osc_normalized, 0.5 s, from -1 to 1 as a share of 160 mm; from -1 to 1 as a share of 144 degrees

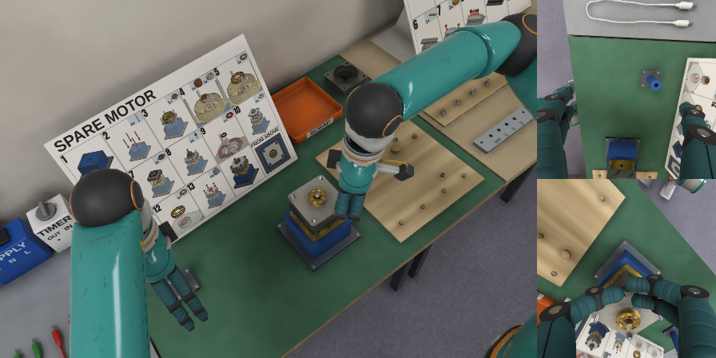R 479 -73 129, 9 5 -99, -50 86 0, 4, tips 0 -12 129, 12 6 128, -12 13 131. L 596 225 172, 0 0 -100, 97 -25 0, 126, tips 0 76 146, 12 -74 147, -12 -74 147. Base. Camera 277 262 778, 44 -36 -82, -75 -65 -11

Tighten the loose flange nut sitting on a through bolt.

[0.036, -0.018, 0.001, -0.038, -0.020, 0.422, 0.90, 0.000, 0.013, 0.000, 0.000, 0.010, 0.011, 0.000, -0.021, -0.007, 0.000, 0.000, 0.000, 0.000, 0.000, 0.000, -0.99, 0.000, 0.000, 0.000, 0.000, 0.000, 0.000, 0.000, 0.000, 0.000, 0.000, 0.000, 0.000]
